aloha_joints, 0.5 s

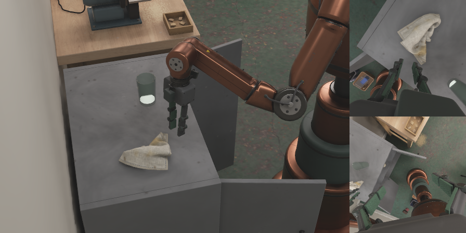R joints 102 25 -66 70 -80 101 -112, 501 94 1326, 0 0 -100, 0 -100 0, 138. L joints 2 40 20 104 36 -113 63, 386 637 992, 3 8 -100, 94 -33 0, 33. Torso joints 580. Camera -309 1710 2177, 41 -62 -67, -85 -53 -3
[0.042, 0.704, 0.341, 1.809, 0.634, -1.964, 1.108, 0.24, 1.775, 0.430, -1.157, 1.228, -1.398, 1.768, -1.947, 1.00, 0.580]

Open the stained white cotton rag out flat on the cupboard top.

[0.060, 0.936, 0.273, 1.461, 0.877, -1.770, 1.104, 0.24, 1.775, 0.429, -1.158, 1.225, -1.398, 1.769, -1.949, 1.00, 0.580]
